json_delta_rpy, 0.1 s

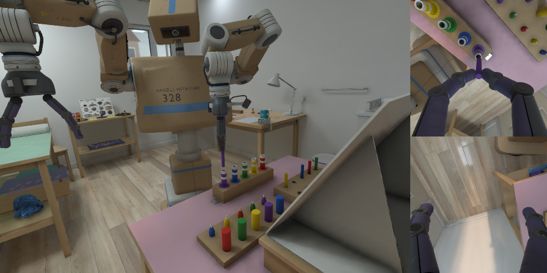R 398 -403 268, 0 0 -100, 0 100 0, 126, tips 0 -74 146, 0 74 147. L 380 44 181, 0 0 -100, 91 -42 0, 4, tips 0 11 146, 0 -10 147. Base. Camera 940 -156 364, -94 25 -25, 27 96 -6

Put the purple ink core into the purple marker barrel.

{"left": {"position": {"x": -0.3, "y": 0.5, "z": -4.2}, "grip": 0.00}}
